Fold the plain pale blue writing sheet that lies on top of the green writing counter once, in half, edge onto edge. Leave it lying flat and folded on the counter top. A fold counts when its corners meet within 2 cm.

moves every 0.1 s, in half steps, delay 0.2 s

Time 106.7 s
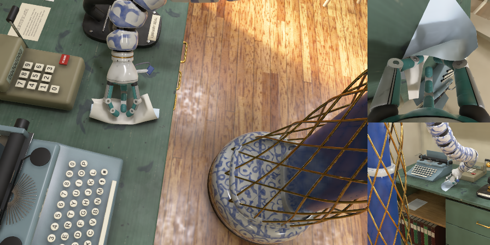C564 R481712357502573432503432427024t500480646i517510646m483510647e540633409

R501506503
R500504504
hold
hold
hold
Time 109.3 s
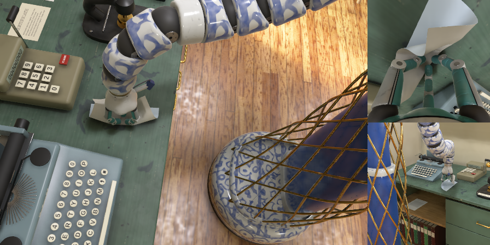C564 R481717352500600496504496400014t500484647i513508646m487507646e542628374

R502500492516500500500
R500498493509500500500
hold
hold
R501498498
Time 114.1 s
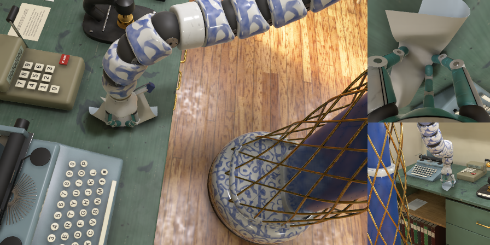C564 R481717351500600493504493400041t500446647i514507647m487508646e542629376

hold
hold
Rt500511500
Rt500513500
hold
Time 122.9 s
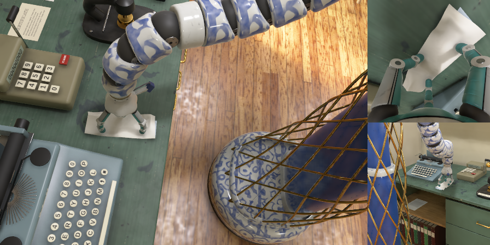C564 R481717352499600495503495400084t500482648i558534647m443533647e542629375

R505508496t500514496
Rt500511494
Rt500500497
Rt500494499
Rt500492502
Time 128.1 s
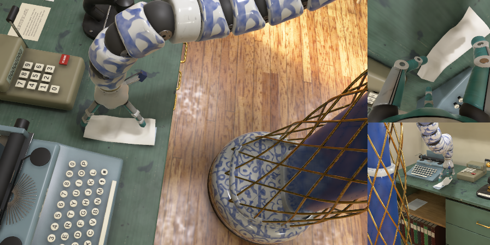C564 R474705355500600503503503400115t500489647i581546641m419547641e537622373

hold
hold
hold
Rt500490500i495497503m506497503
Rt500489500i491495504m506496503
Rt500489500i485492507m515491507
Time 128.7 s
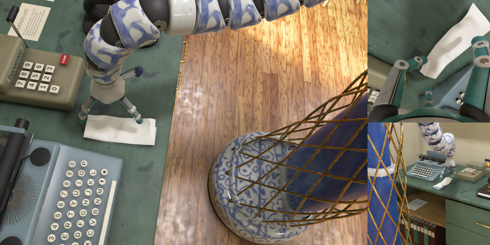C564 R473704356500600500503500400115t500488647i580546641m419547642e535621375

Rt500486501i484491507m515491507
Rt500485501i484491506m516491506
Rt500485500i484491504m516491504
Rt500484499i484491503m516491503
Rt500484499i484491502m516491502
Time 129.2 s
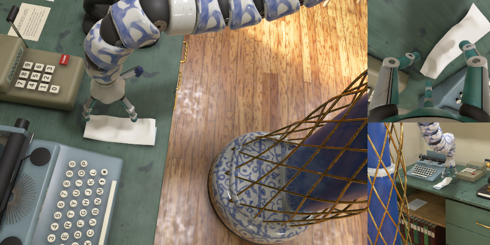C564 R473704356500600500503500400099t500466648i560535650m439535650e535621375

Ri484491501m516491501
Rt500494500i484491500m516491500
Ri484491499m516491499
Rt500499500i484491498m516491498
Ri485491497m515491497
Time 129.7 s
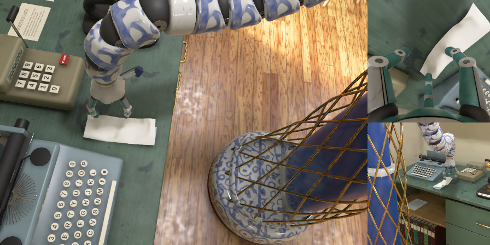C564 R473704356500600500503500400074t500448647i536521653m463522653e535621375

Ri485491496m515491496
Ri489494496m512493496
R503498490
R508500482500502500500
R511500469500504500500i499499499
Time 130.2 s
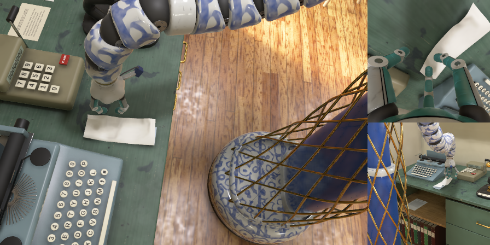C564 R473704356500600500503500400042t500448647i515509648m485509648e535621375

R516502461
R517502454500506500500
R518504453
R517506454500506500500
R517510454500506500500
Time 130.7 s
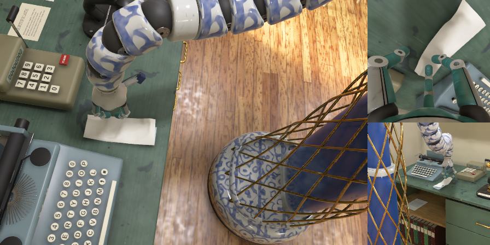C564 R475705350500600500501500400039t500448647i513508647m487508647e537622370

R516514456500506500500
R518518457500506500500
R517524459
R515530465502504501500
R511534476
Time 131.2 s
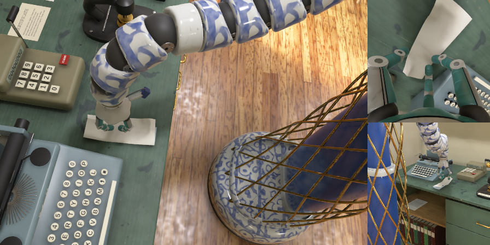C564 R478707341500600500497500400039t500448647i513508647m487508647e538622364

R508534486
R504528493499502502500
R502522497
R501514498
hold
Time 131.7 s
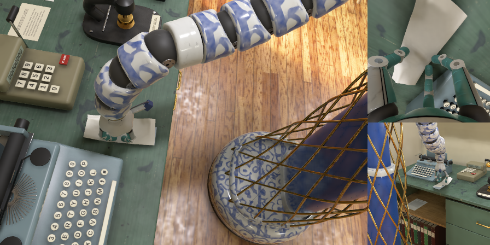C564 R479714337500600500495500400039t500448647i513508647m487508647e538623361

hold
hold
R502504501
R502510501
R501514503
R501514503
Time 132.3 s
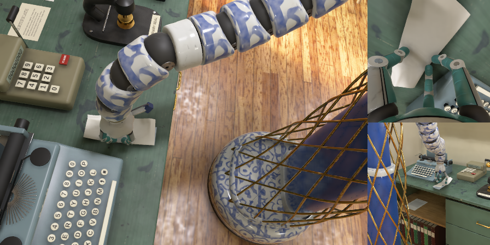C564 R479716337499600500495500400039t500448647i513508647m487508647e538624361

R501510503502500501500
R502508501
hold
hold
hold
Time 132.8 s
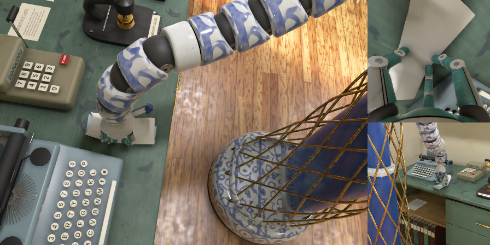C564 R479718338499600500495500400039t500448647i514508647m487508647e538624361

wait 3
R502506501496500500500
R501506503493500500500
R501506503493500500500
R502504501496500500500
hold
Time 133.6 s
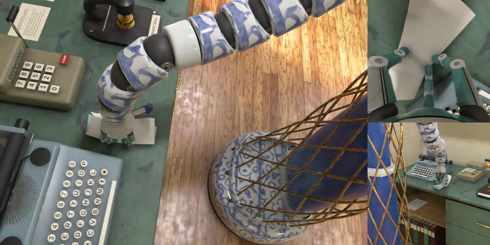C564 R479718338499600498495498400039t500448646i514507646m487508647e538624362

hold
Rt500499501
hold
Rt500510501
R502506501t500518500
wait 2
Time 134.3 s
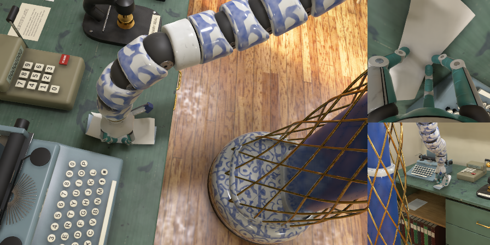C564 R479718338499600498495498400036t500453647i514508647m487508647e538624362

hold
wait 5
Rt500482500
Rt500478500
Rt500475500
Rt500474498
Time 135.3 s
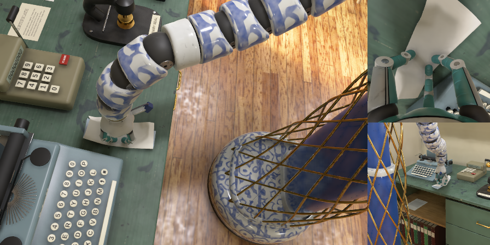C564 R479718338499600498495498400035t500454647i513507646m487507647e538624362

Rt500477496
Rt500494499
Rt500512501m499502500
Rt500518503i500501501m498502501
Rt500513501i500502501m498503501
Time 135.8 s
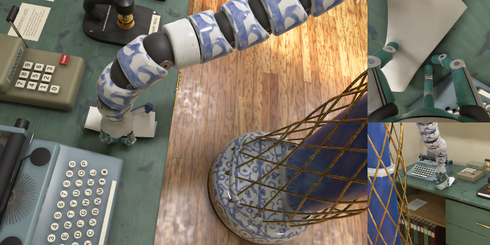C564 R479718338499600497495497400048t500433645i513507646m487507646e538625363

Rt500509501
Ri501499501m499500500
Ri501498501
Ri502497501m499498500
Ri502496500m500498500
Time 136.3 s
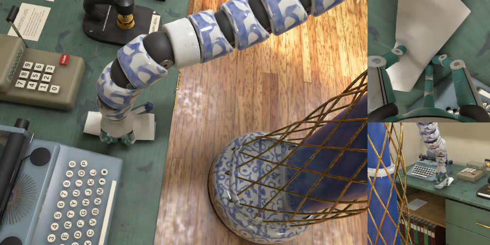C564 R479718338500600498495498400043t500443646i513508647m486509647e538624362

hold
Ri503497500m500499500
hold
Ri502500500
R503506499500500500500i502502500
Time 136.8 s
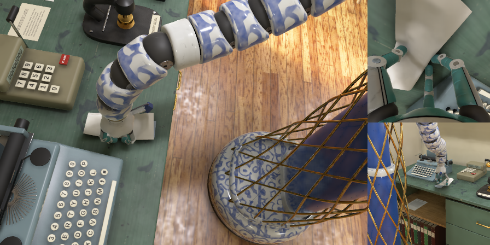C564 R479718338500600498495498400042t500443646i514506646m487508647e538624362

R501506498502500501500i501503500
Ri500501500m499498500
R503506499500500500500i499501501m498497501
R503506499
Ri498501502m497497502
R503506499500500500500i498502502
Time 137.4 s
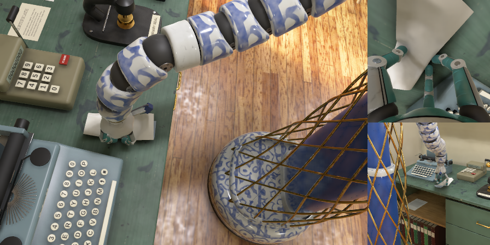C564 R479718338499600499495499400041t500444647i514507646m487508646e537624361

Rm497498502
Ri499504501m497499501
hold
hold
hold
